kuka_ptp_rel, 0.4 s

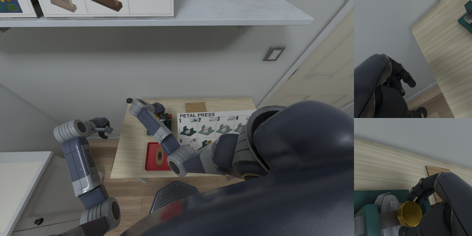R joints -37 34 26 61 -50 -83 76, 559 -125 126, -1 0 -100, 50 -86 -1, 42, tips 15 19 124, 24 75 125, 5 76 125, -10 42 56, -22 41 51. L joints -3 20 1 93 8 -80 -23, 530 160 193, -1 10 -99, -92 40 5, 23, tips 15 -21 124, 15 -73 125, 6 -44 74, -10 -40 66, -21 -39 60. Torso joints 760. Base. Head -27 57. Camera 97 -31 788, 49 -25 -84, -46 -89 0

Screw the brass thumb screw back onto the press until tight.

R: PTP_REL {A1 8.38, A2 -12.04, A3 -4.55, A4 15.79, A5 28.44, A6 17.30, A7 -51.53}
R: GRIP(48.8)
R: SET_thumb({thumb_x 0.2, thumb_y -1.6, thumb_z 0.0})
R: SET_index({index_x 0.0, index_y 1.5, index_z 0.0})
R: SET_middle({middle_x 1.0, middle_y -0.6, middle_z 0.0})
R: SET_ring({ring_x 0.0, ring_y -1.0, ring_z 5.0})
R: SET_little({little_x 0.4, little_y -0.6, little_z 4.2})
L: PTP_REL {A1 0.04, A2 0.17, A3 0.02, A4 -0.14, A5 0.04, A6 -0.08, A7 -0.05}
L: GRIP(22.2)
